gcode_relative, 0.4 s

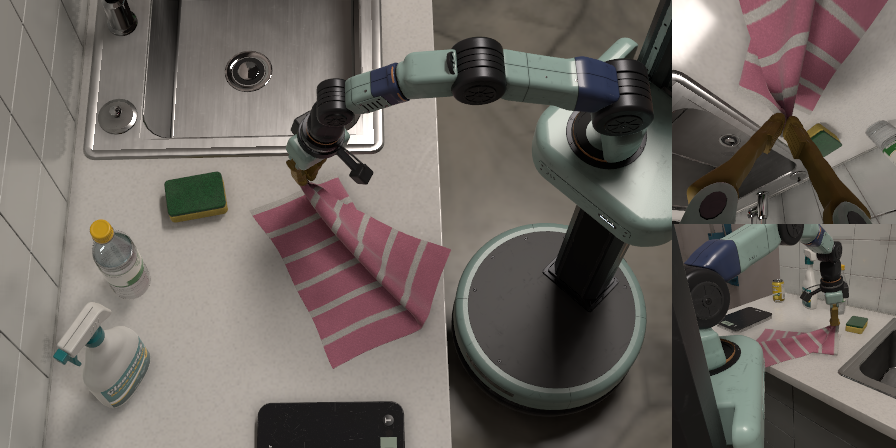R 385 -314 1008, 18 -18 -97, 97 -12 21, 1. Camera 851 311 2579, -26 -31 -92, -70 71 -4

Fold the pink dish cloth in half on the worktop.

G91 G1 X0.7 Y-0.5 Z0.5 A0.0 B-0.3 C-0.2 S0.0
